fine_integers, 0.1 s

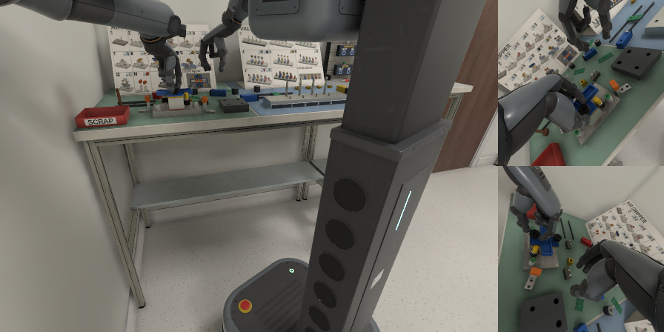R 508 -29 988, 0 1 -100, 88 47 0, 36, tips 17 20 124, 26 73 125, 6 73 125, -13 40 66. L 494 131 943, -1 0 -100, -78 63 1, 11, tips 17 -29 123, 26 -69 125, 6 -44 75, -13 -41 67. Base. Camera -278 454 1104, 68 -55 -48, -63 -78 1
50809,-2889,98754,-16179,-26881,-53,3641,1674,2044,12390,2593,7322,12462,560,7347,12474,-1308,3977,6612,49417,13060,94307,13468,-28279,-110,1064,1706,-2927,12331,2550,-6885,12489,560,-4397,7471,-1313,-4054,6656,0,0,0

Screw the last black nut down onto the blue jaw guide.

50823,-2867,98762,-16179,-26883,-44,3664,1666,2056,12390,2574,7329,12459,560,7353,12489,-1323,3984,6583,49658,13077,94192,8356,-30200,-134,154,1706,-3627,12131,2450,-5885,12289,560,-4397,7170,-1313,-4054,6356,1,0,-2
